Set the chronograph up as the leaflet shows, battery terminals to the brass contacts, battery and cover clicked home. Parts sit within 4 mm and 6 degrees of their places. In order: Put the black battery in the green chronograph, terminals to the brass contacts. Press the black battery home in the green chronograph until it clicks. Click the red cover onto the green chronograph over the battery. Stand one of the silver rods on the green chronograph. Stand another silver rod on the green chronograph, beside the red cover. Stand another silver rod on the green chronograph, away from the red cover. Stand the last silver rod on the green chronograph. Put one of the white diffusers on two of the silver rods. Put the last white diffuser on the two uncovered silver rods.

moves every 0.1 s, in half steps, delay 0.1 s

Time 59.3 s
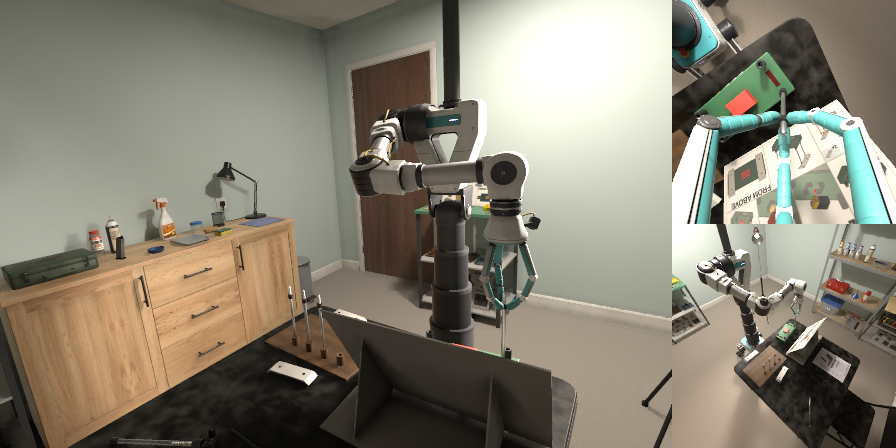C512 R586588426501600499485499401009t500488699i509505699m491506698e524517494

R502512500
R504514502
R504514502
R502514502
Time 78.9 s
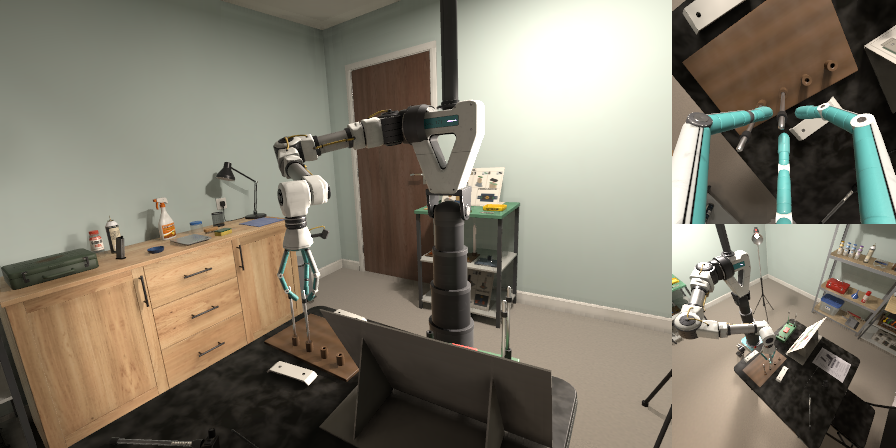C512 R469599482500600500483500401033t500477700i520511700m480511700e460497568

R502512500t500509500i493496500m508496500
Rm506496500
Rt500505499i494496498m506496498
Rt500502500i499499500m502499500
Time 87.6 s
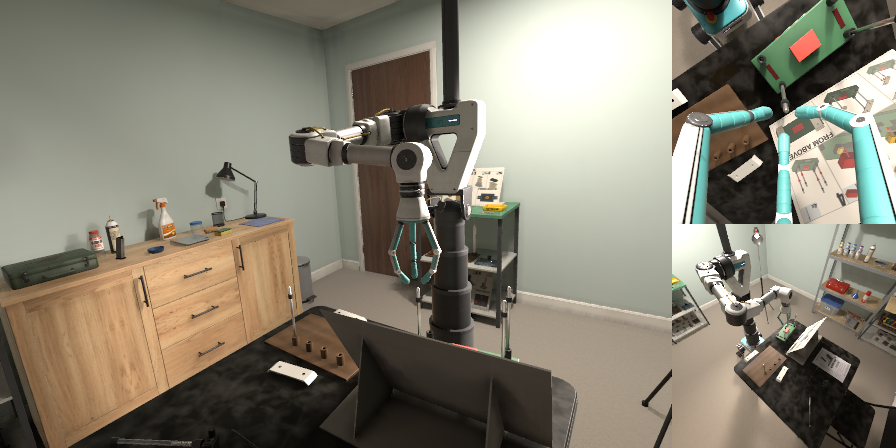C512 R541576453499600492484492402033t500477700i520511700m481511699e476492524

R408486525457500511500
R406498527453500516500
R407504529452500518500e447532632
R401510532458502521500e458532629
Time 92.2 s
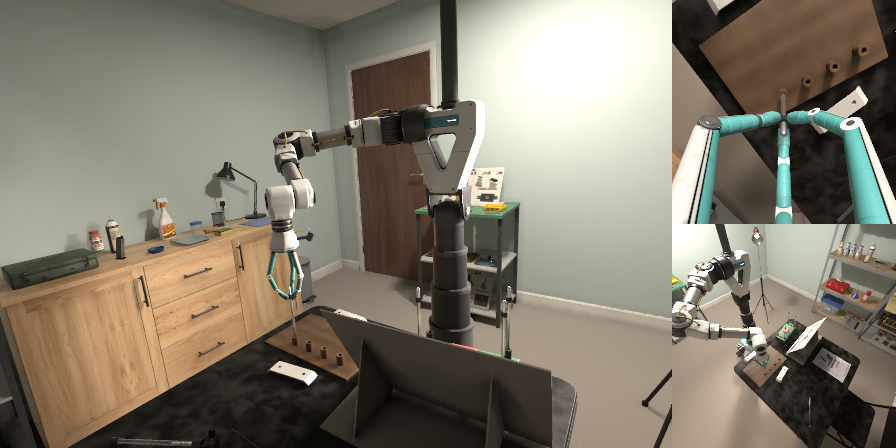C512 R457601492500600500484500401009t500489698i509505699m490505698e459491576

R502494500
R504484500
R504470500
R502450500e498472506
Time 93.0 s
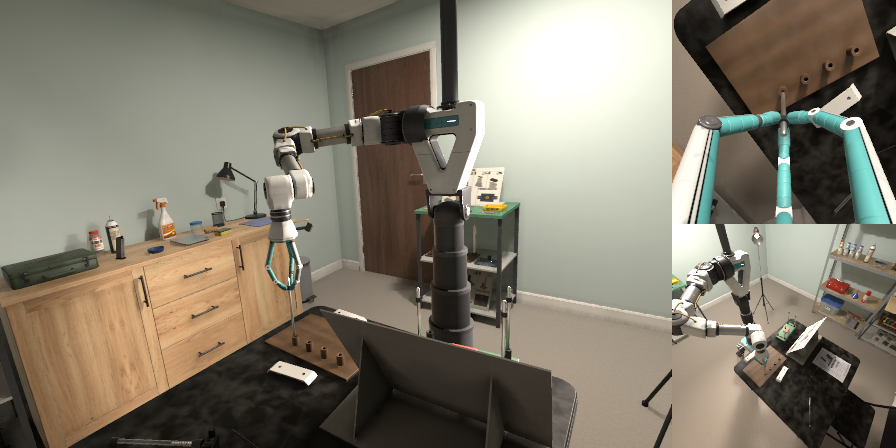C512 R458591491500600499484499401009t500489698i509505699m490506698e459485578

R576438472
R605456464e501484462
R626468460e502486446
R638480461
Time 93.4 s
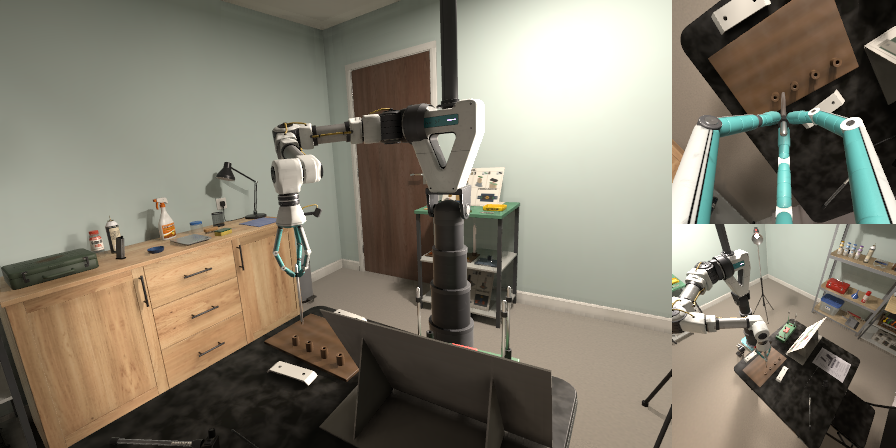C512 R469582487500600499484499401009t500489698i509505699m490506698e459482573

R643490465
R643496467
R643498467
R641500467
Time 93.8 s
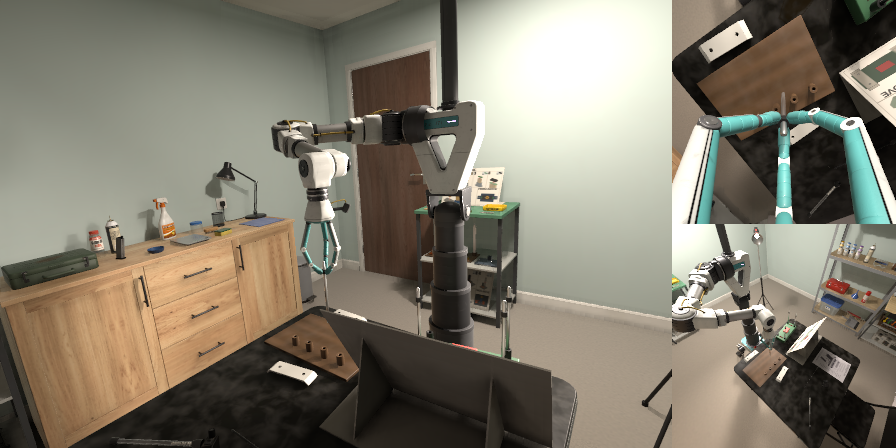C512 R491580481500600500484500401009t500489698i509505699m490506698e460483561

R641502469500500498500e521508415
R645504469
R647502469
R649504472
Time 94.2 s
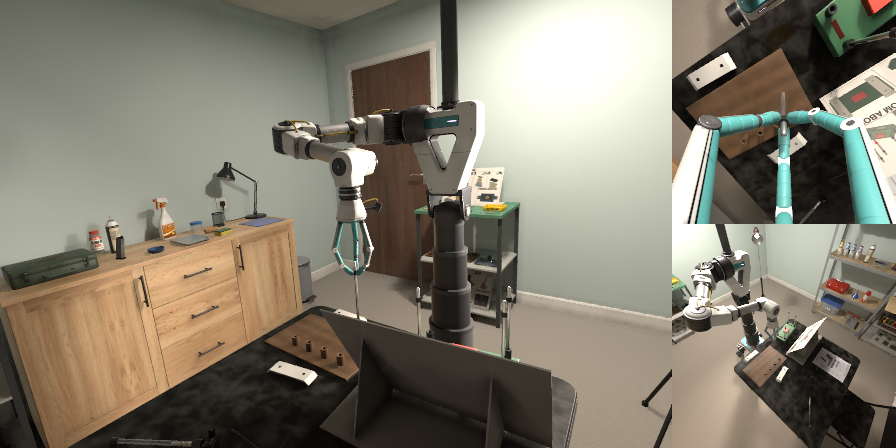C512 R513581476500600500484500401009t500489698i509505699m490506698e464484546

R649504474
R640506479e550518404
R628504482
R611502487
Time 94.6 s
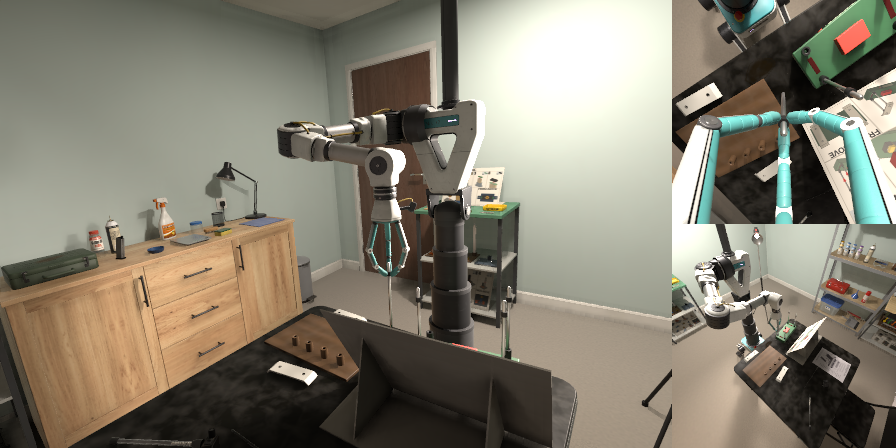C512 R535582472500600500484500401009t500489698i509505699m490506698e472487530

R595502489
R579500492
R565502493
R550502496
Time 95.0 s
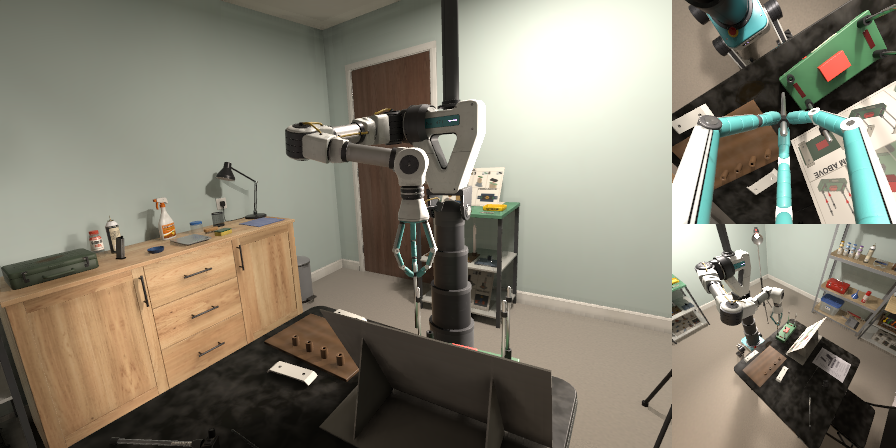C512 R550582470500600500484500401009t500489698i509505699m490506698e478490520

R538504497i486491494m513493495
hold
hold
hold
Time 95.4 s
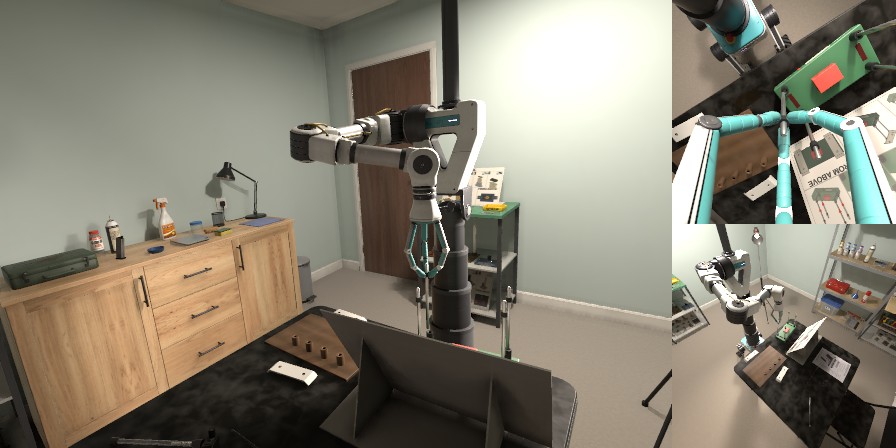C512 R555583469500600500484500401009t500489698i509505699m490506698e481491517

R504498500
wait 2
R504500500
R504502500498500500500
R506506500
R504508500
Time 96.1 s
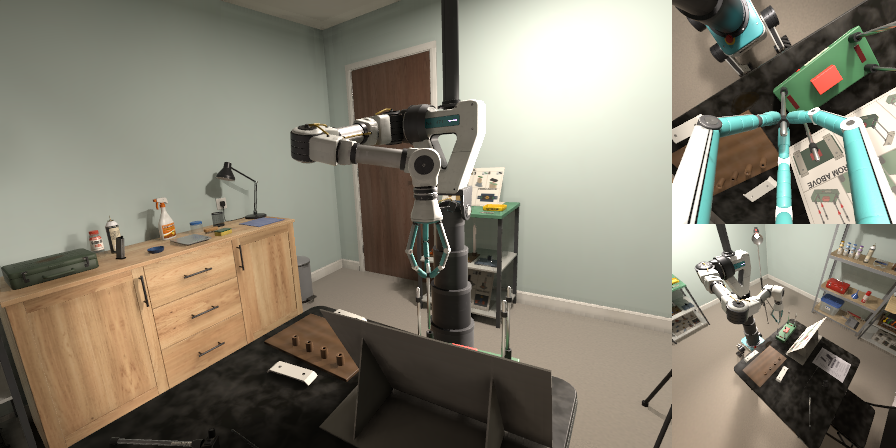C512 R556583469501600499484499401009t500489698i509505699m490506698e481491517

R504512500
R502512500
R504514500
R504512500
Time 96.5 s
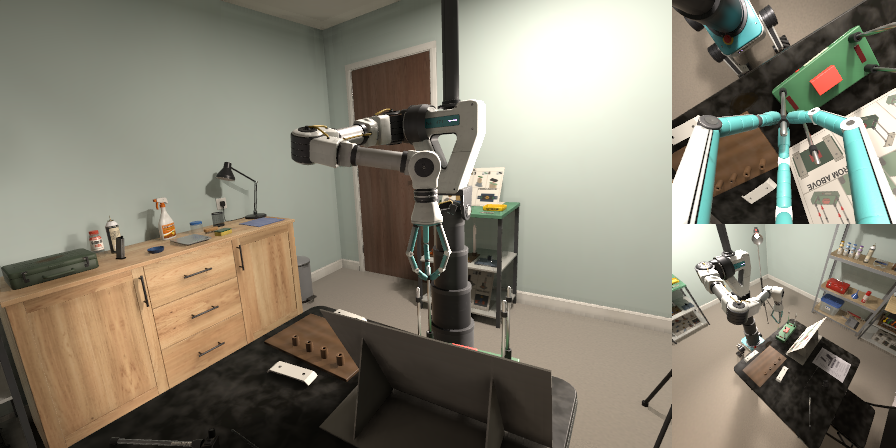C512 R556585469501600499484499401009t500489698i509505699m490506698e481493518

R504512500
R504512500
R504512500
R504514500
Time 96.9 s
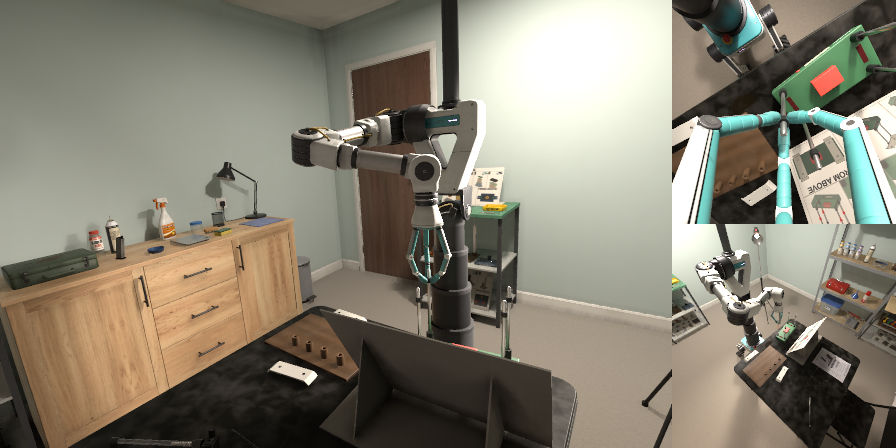C512 R556587469501600499484499401009t500489698i509505699m490506698e481494517

R504512500
R502512500
R502512500
R502512500
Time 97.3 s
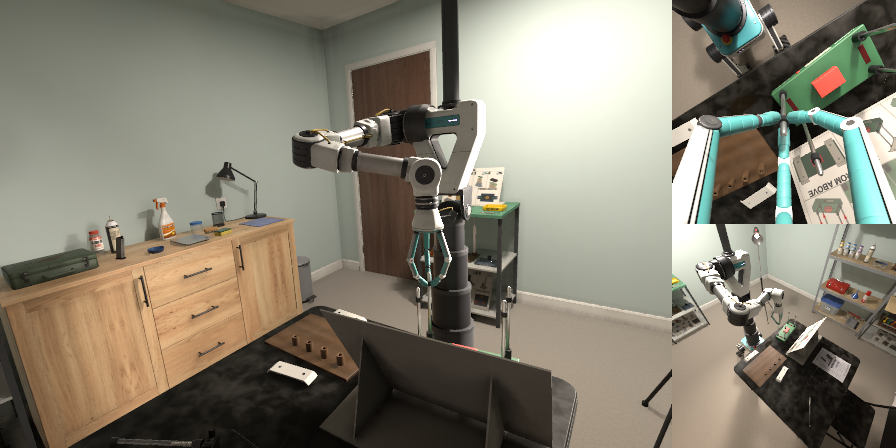C512 R556590469501600499484499401009t500489698i509505699m490506698e482496517

R502514500i485492494
R502514500
R502512502
hold
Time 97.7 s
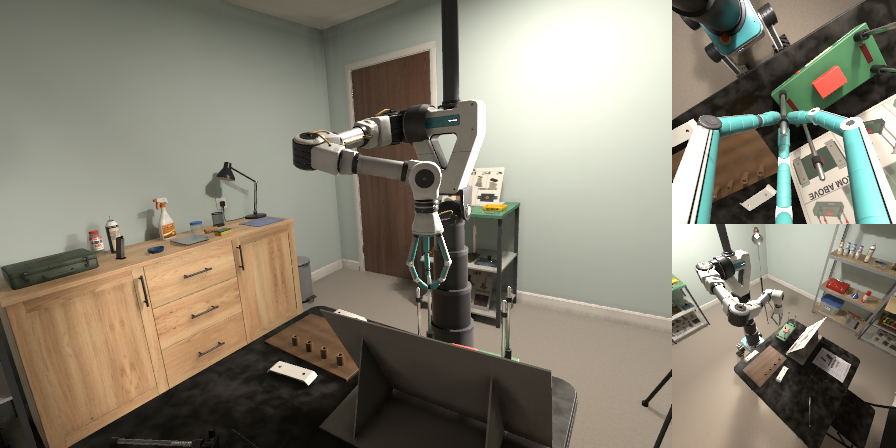C512 R556592469501600499484499401009t500489698i509505699m490505698e482497517

hold
R502498500
hold
hold
R504500500
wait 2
Rt500508498i488493495m511494496
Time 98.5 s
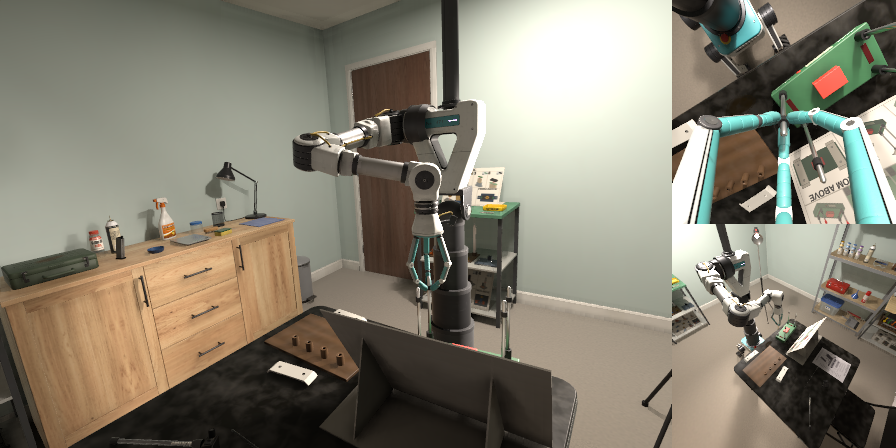C512 R556592469501600499484499401011t500488699i509506699m489506698e482497518

R502498500t500503499i495497498m504498498
Rt500499500i501500500m499500500
Rt500499500i501501500m499501500
Rt500498500i501501500m499501500
Rt500498500i502501500m498501500
Rt500495500i505503500m496502500
Rt500495500i506503500m495503500
Rt500495501m496503501
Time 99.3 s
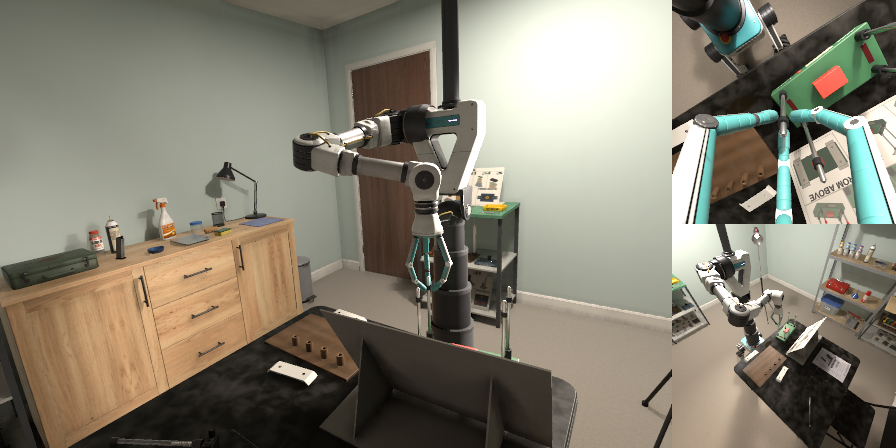C512 R556592469501600499484499401021t500483699i515509699m485508699e482497518

R504496500
R504484500i502501501m499501501
R502470500
R502450500
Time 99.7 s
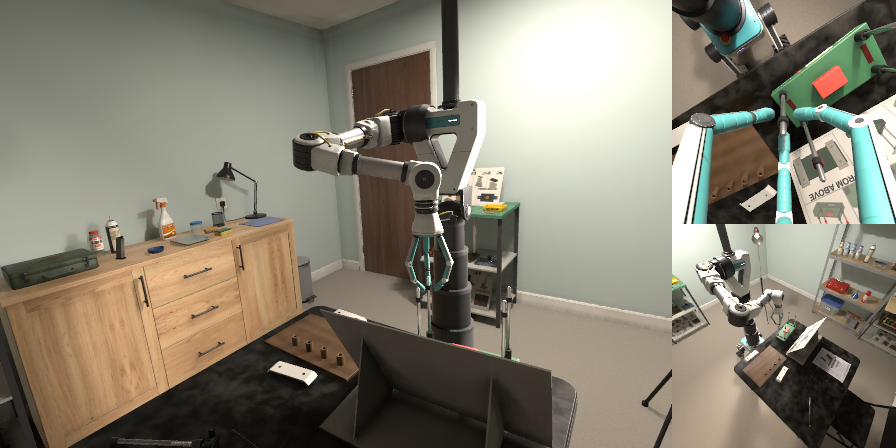C512 R556591469501600499484499401028t500480700i518510700m483510700e482496518

R500436502t500497500i502501500m498501500
R492430499t500492500i507504500m493504500
R480434498500500502500t500487500i511506500m488506500
R456454493t500484500i514508500m485508500
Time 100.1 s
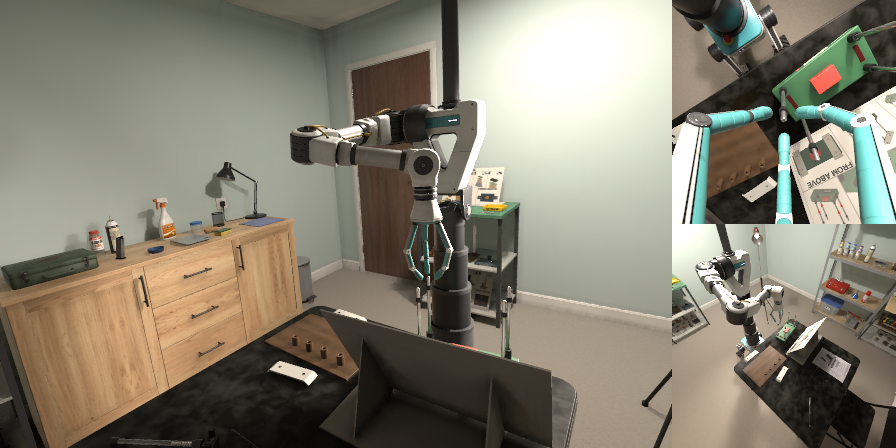C512 R555581469501600499484499401043t500472700i524514700m476514700e480490519

R435478489t500484500i515508500m485508500
R407508489
R388532491e454504569
R378552500496502502500e452512580
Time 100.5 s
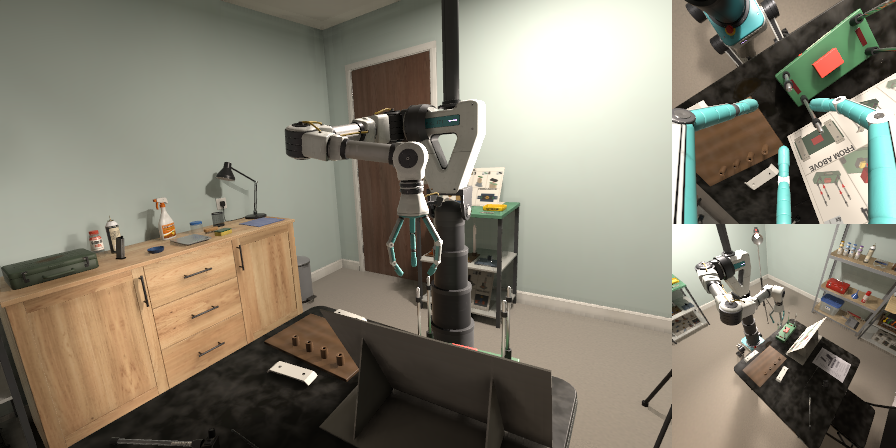C512 R542580467500600499484499401075t500456700i538522700m462522700e474489526

R377562510490504503500
R388566521479510506500
R401566532469514510500
R416564542463518513500
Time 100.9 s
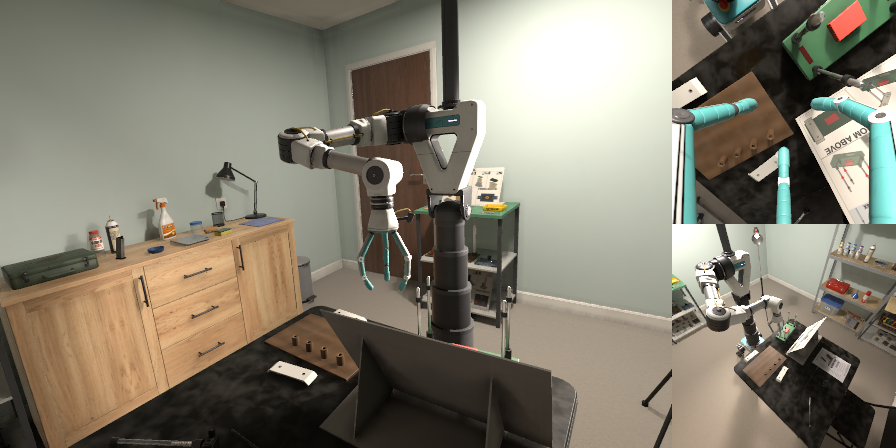C512 R523590469498600490480490402075t500456700i539522700m462522700e467493541

R428560546459520517500
R436558551458522519500
R439560555458522519500
R443564564461522517500e498572630
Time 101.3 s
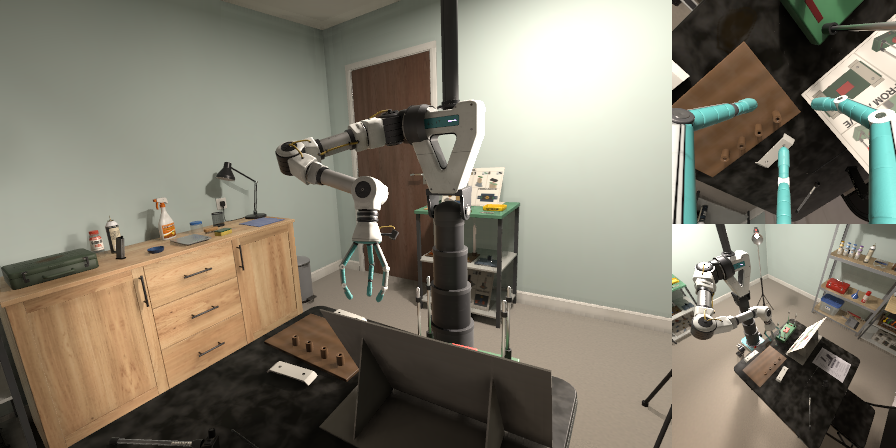C512 R510600475487595470471468410075t500456700i539522700m462522700e463504561

R444570574467524515500e504564627
R443572588481526511500e507546615
R444572598496528502500e506524601
R452560597513528491500
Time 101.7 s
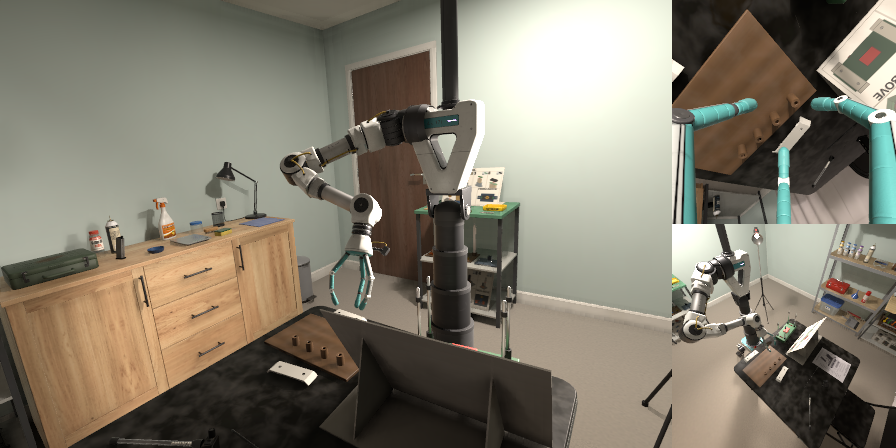C512 R501611487476589461462455419075t500456700i539522700m462522700e464513578

R463552593523526484500
R473542586530524478500
R481540585534522475500
R487536585534522473500
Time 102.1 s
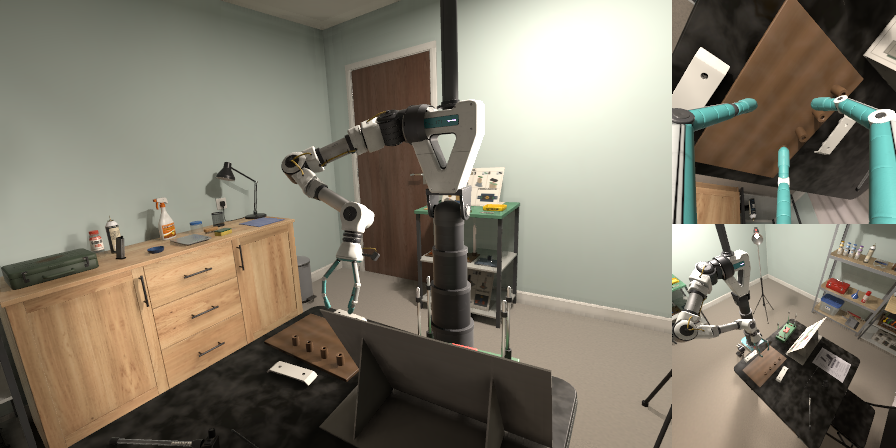C512 R495619503481595477447470421075t500456700i539522700m462522700e463510586

R493534586534522471500
R497532584530520472500e496474526
R502530580526516478500e496476526
R504524571517510483500e500484530
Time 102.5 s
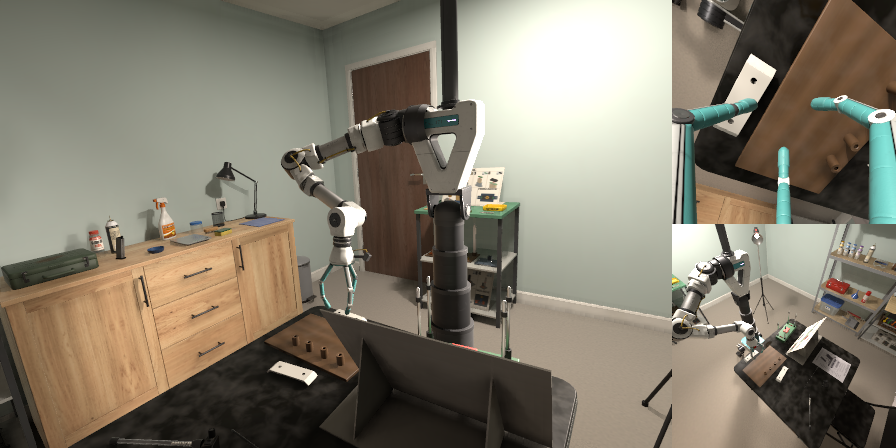C512 R495625517495600494436492424075t500456700i539522700m462522700e463507590

R509520563511506489500
R510514547
R509512537
R506506521502500500500
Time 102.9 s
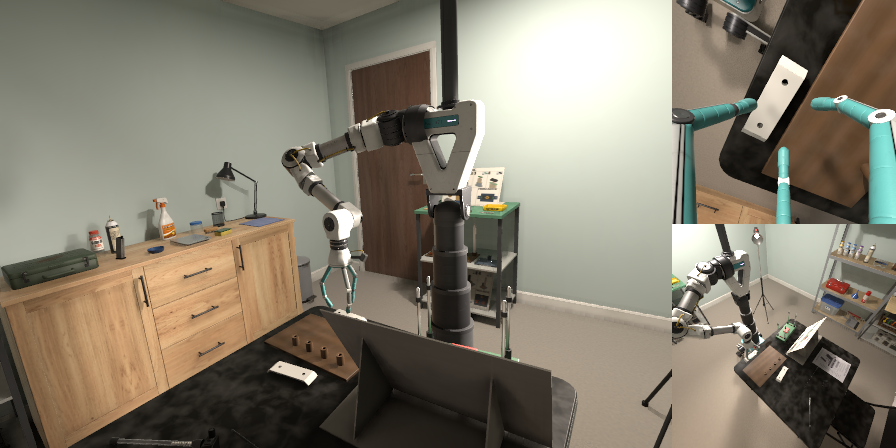C512 R497628526499600499434499425075t500456700i539522700m462522700e463506595

hold
hold
hold
R506510500
R508522499
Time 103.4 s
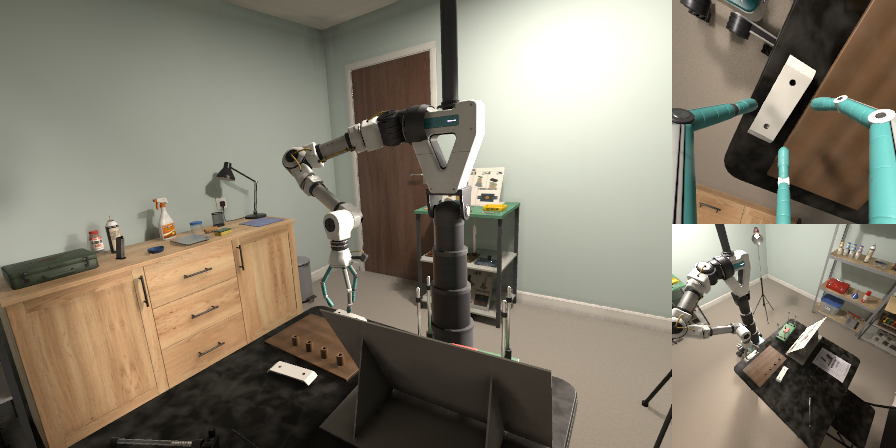C512 R497629528499600499434499425075t500456700i539522700m462522700e463506595

R508536499
R508542499500500498500
R506544498
R506538500
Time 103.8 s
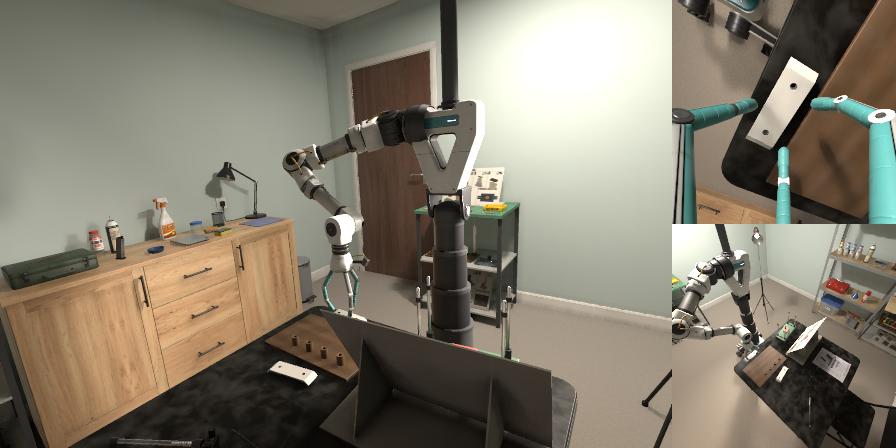C512 R498635527500600500434500425075t500456700i539522700m462522700e464510593

R504528500
R504518500t500503500i497499500m503499500
R502510500t500505500i495498500m505498500
R502506500t500505500
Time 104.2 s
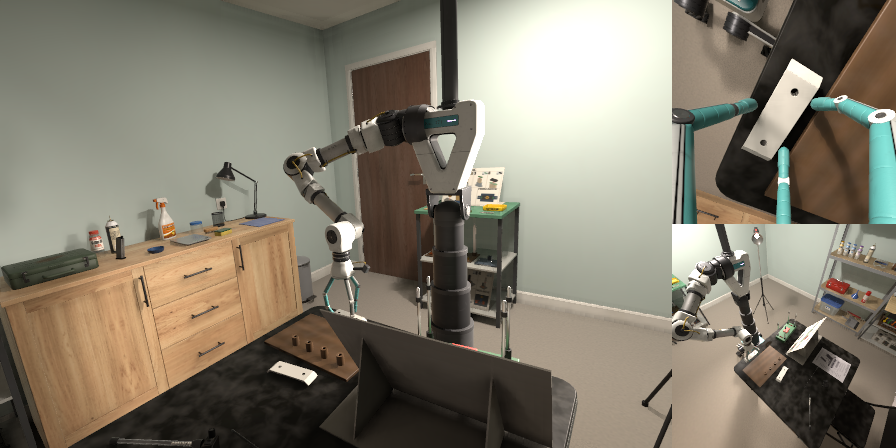C512 R498639527500600500434500425073t500458700i537522700m463521700e464512592

Rt500505500i495497500m504497500
Rt500505500i495497500m504497500
Rt500505500i495497500m504497500
Rt500501500i495497500m505497500
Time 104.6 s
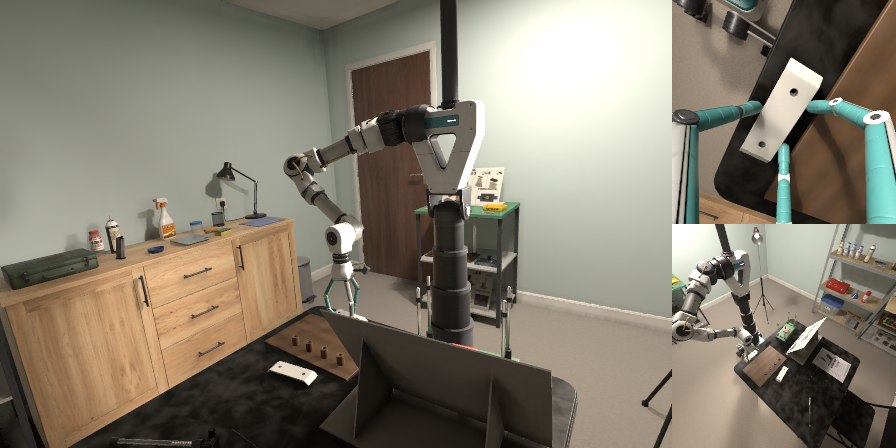C512 R498640527500600500434500425061t500464700i532519700m468519700e465513592

Ri495497500m500500499
Ri495496500
Ri495496500m499501500
Ri495496499
Ri494496499
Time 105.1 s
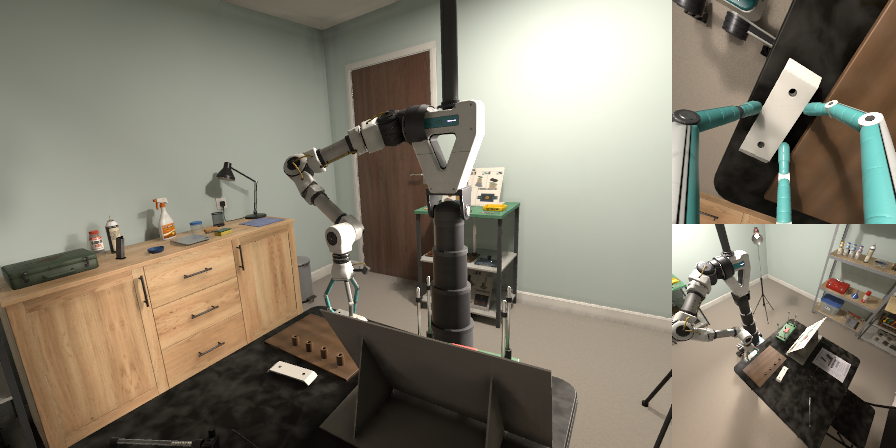C512 R498640527500600500434500425058t500463700i527517701m468519700e465513592

Rt500503499i496496498m502498499
Rt500508498i491493497m508495498
hold
hold
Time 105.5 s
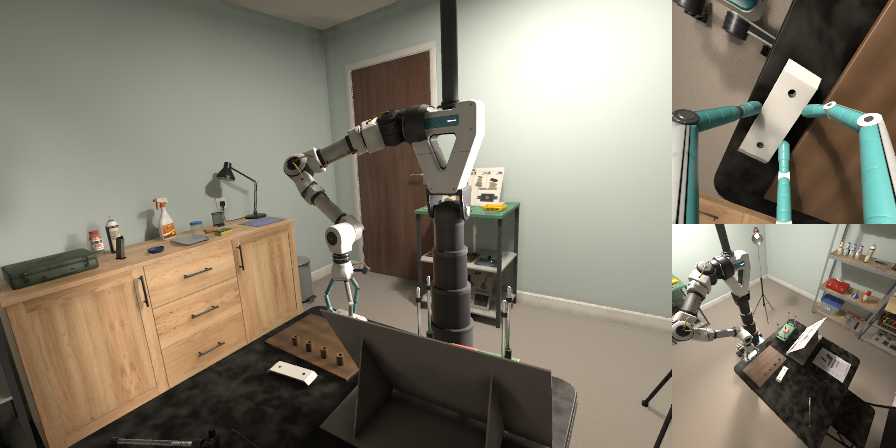C512 R498640527500600500434500425052t500464699i524517699m473517698e465513592

Rm503497500
Ri493492498m502497500
hold
R502496500
R502484500
R502468498i495492498e495480508
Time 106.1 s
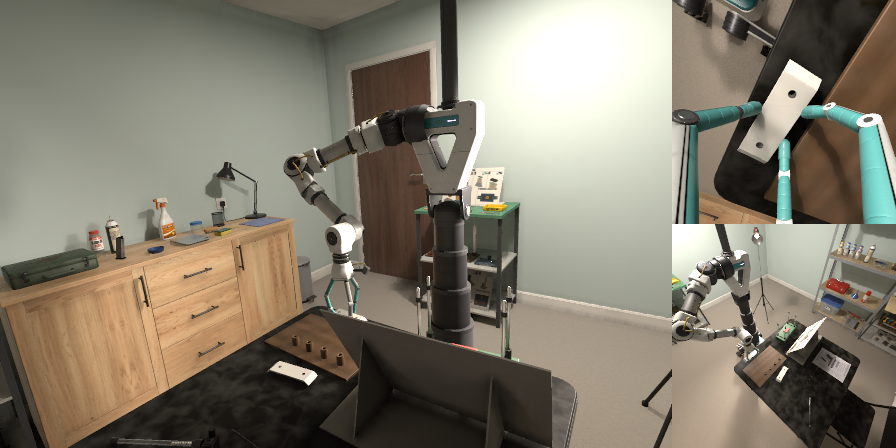C512 R498640527500600500434500425051t500463699i523516699m473516699e465512592

R499450490e492470505
R496436476
R490426453
R485418433
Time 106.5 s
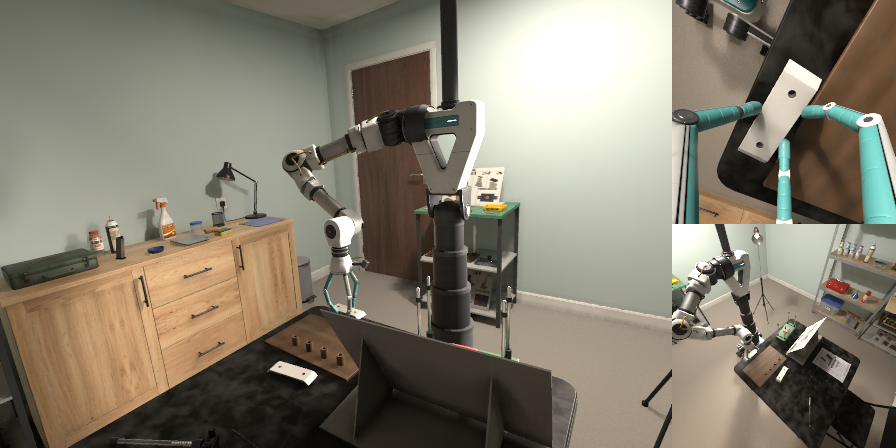C512 R497631524500600499433499425051t500463699i524516699m473516699e463508592

R485412413
R486410399498498504500
R493410389493490508500i495491498m501497499e489466437
R497412385487482513500e493472437
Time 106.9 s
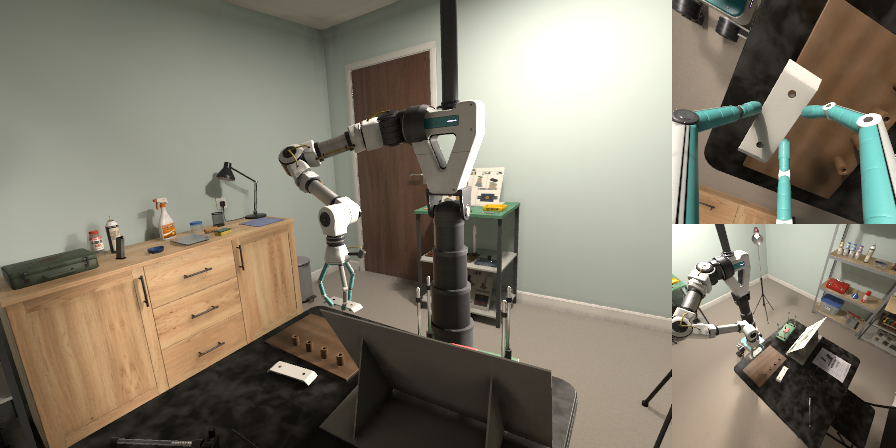C512 R494618510499600498434498424051t500463699i524516699m473516699e461503583

R503420390481474517500e494472445
R508428396478468520500e498484454
R512436405476462520500e499486462
R515440407476460522500e499490468
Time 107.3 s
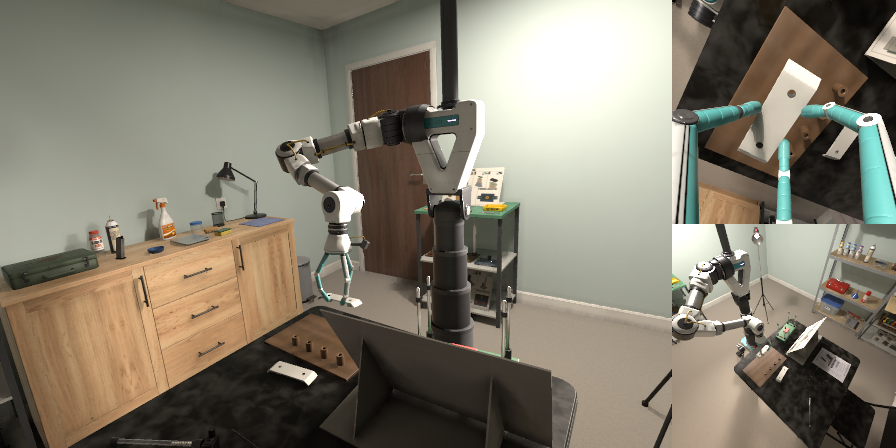C512 R494606492491599487448484416052t500463699i524516699m473516698e460500574

R519442407474460522500e501492466
R523444408474460522500e503494462
R527446408474462522500e503494462
R533446406476460522500i496492498m500497500
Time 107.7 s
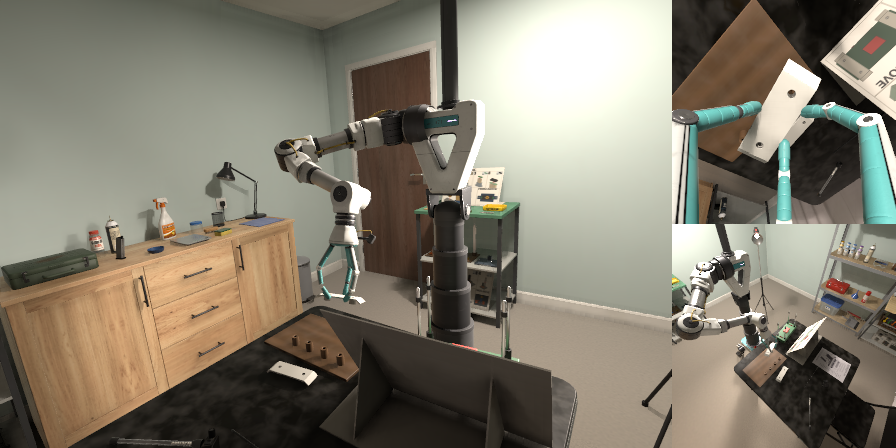C512 R496598476484594471470467410051t500463699i524516699m473516698e461498567

R542444403478460522500
R550442398482458521500
R563442393489456517500e514478419
R571442391493452515500e519466409
